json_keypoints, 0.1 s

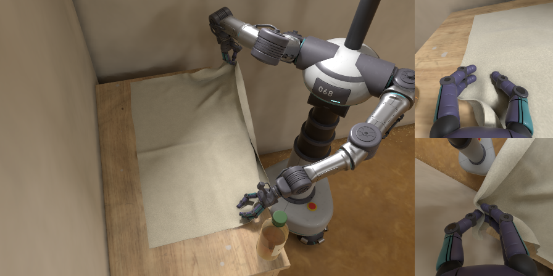R 111 -351 982, -13 21 -97, 96 -22 -17, 0, tips 0 -8 95, 8 1 98, -8 -1 96. L 560 -70 892, 70 -58 -42, -70 -68 -22, 20, tips 0 16 96, 8 -15 97, -8 -15 96. Camera 1003 78 1790, -54 -32 -78, -51 86 0
{"right": {"points": [126.4, -376.4, 1098.0, 101.6, -348.5, 983.6, 120.8, -353.0, 980.1], "thumb": [0.0, -7.7, 94.9], "index": [7.6, 1.1, 97.8], "middle": [-7.6, -0.7, 95.9]}, "left": {"points": [475.4, -0.4, 942.0, 545.9, -83.0, 887.2, 573.3, -56.0, 896.0], "thumb": [0.0, 15.8, 96.2], "index": [7.6, -15.4, 97.1], "middle": [-7.6, -14.7, 96.2]}}

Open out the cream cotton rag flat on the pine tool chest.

{"right": {"points": [102.9, -380.8, 1073.5, 75.7, -344.6, 962.0, 94.3, -350.3, 957.4], "thumb": [0.0, 19.2, 74.5], "index": [7.6, -23.6, 78.8], "middle": [-7.6, -21.3, 80.3]}, "left": {"points": [475.6, -0.7, 940.3, 544.9, -84.0, 884.6, 574.4, -55.1, 894.2], "thumb": [0.0, 18.0, 97.0], "index": [7.6, -15.2, 97.2], "middle": [-7.6, -15.7, 96.2]}}
